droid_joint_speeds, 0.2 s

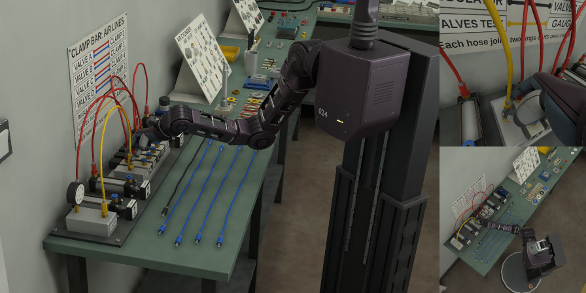R joints 3 26 18 104 -6 -75 92, 467 -458 98, 59 1 -81, -2 -100 -3, 2, tips 14 28 104, 18 48 105, 6 38 53, -8 34 48, -17 32 46. Torso joints 771. Base. Camera 1131 990 924, -50 -74 -45, -84 55 3

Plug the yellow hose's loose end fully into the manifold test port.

[0.04, 0.01, -0.02, -0.08, 0.02, -0.04, -0.03, 1.00, 0.000, 0.000, 0.000, 0.000, 0.000, 0.000, 0.000, 0.000, 0.000, 0.000, 0.000, 0.000, 0.000, 0.000, 0.000, 0.000, 0.000, 0.000, 0.00]
